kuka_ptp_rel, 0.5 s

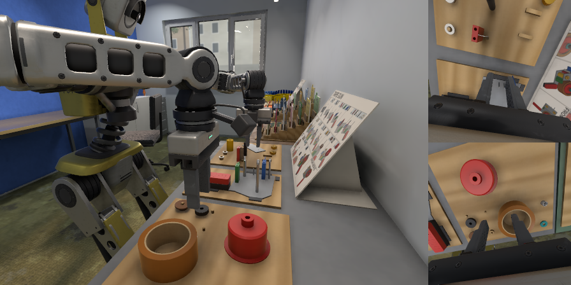R joints 95 61 -99 111 -89 85 -131, 410 -268 123, 0 0 -100, 1 -100 0, 44. L joints 76 35 -79 99 -101 94 -28, 451 133 97, 0 0 -100, 100 1 0, 25. Torso joints 380. Base. Camera 542 -583 323, -29 91 -30, 95 30 -2

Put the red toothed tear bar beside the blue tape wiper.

R: PTP_REL {A1 -0.02, A2 0.00, A3 -0.01, A4 -0.05, A5 0.00, A6 -0.02, A7 -0.05}
L: PTP_REL {A1 -3.83, A2 17.08, A3 0.51, A4 15.93, A5 -0.50, A6 -2.58, A7 -1.65}
